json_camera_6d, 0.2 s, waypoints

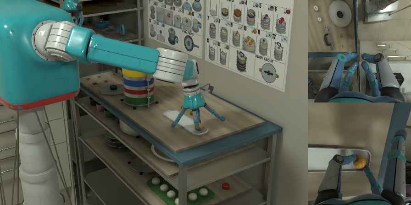R 163 81 1614, 21 91 35, -15 38 -91, 28, tips 0 -20 123, 92 0 112, 0 21 123, -93 0 111. L -358 -340 1959, 2 92 40, -25 39 -89, 17, tips 0 15 123, 16 0 123, 0 -15 123, -15 0 123. Base. Camera 750, -2 -92 -39
{"right": {"position": [0.163, 0.081, 1.614], "rotation": [0.965, -0.141, -0.219, -0.150, 0.384, -0.911], "gripper": 0.028, "thumb": [0.000, -0.020, 0.123], "index": [0.092, 0.000, 0.112], "middle": [0.000, 0.021, 0.123], "ring": [-0.093, 0.000, 0.111]}, "left": {"position": [-0.358, -0.340, 1.959], "rotation": [0.969, 0.084, -0.233, -0.248, 0.389, -0.887], "gripper": 0.017, "thumb": [0.000, 0.015, 0.123], "index": [0.016, 0.000, 0.123], "middle": [0.000, -0.015, 0.123], "ring": [-0.015, 0.000, 0.123]}, "base": [0.000, 0.000, 0.000]}

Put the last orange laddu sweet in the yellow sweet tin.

{"right": {"position": [0.163, 0.080, 1.613], "rotation": [0.966, -0.141, -0.219, -0.150, 0.384, -0.911], "gripper": 0.010, "thumb": [0.000, -0.016, 0.122], "index": [0.096, 0.000, 0.108], "middle": [0.000, 0.015, 0.122], "ring": [-0.096, 0.000, 0.108]}, "left": {"position": [-0.358, -0.340, 1.960], "rotation": [0.969, 0.085, -0.233, -0.248, 0.389, -0.887], "gripper": 0.017, "thumb": [0.000, 0.015, 0.122], "index": [0.016, 0.000, 0.124], "middle": [0.000, -0.016, 0.123], "ring": [-0.015, 0.000, 0.123]}, "base": [0.000, 0.000, 0.000]}
